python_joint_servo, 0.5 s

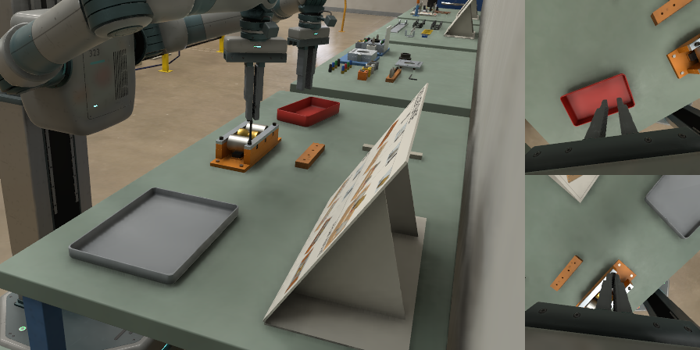R joints 116 23 -97 100 -67 89 -48, 555 -60 130, 0 -1 -100, -83 -56 0, 4. L joints 106 59 -87 107 -77 104 -154, 543 361 107, -1 0 -100, -41 -91 1, 22. Torso joints 545. Base. Camera 987 -1111 467, -33 86 -39, 93 38 5
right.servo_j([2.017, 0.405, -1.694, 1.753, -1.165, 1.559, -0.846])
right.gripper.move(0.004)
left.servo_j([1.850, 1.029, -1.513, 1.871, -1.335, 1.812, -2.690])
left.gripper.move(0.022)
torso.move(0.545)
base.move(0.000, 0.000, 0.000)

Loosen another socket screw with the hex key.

right.servo_j([2.009, 0.413, -1.700, 1.777, -1.175, 1.541, -0.826])
right.gripper.move(0.000)
left.servo_j([1.851, 1.028, -1.513, 1.869, -1.335, 1.813, -2.691])
